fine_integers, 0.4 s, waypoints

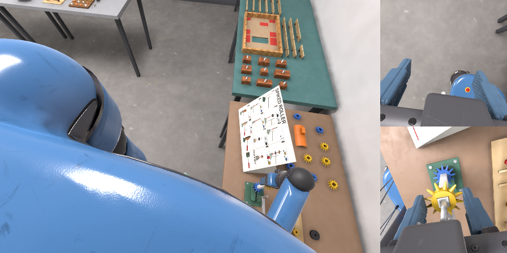R 355 -211 982, 8 3 -100, 30 -95 0, 56. L 182 517 1056, 40 15 -91, 34 -94 0, 94. Base. Camera 84 32 1747, 39 23 -89, 51 -86 0
35481,-21144,98248,-30889,-4821,-1276,5557,18224,51723,105639,-29490,-5232,-6523,9400,0,0,0

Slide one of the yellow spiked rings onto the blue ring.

35502,-21138,97163,-30890,-4823,-1294,4985,18215,51709,105566,-29560,-5150,-6392,9400,-2,-11,-3
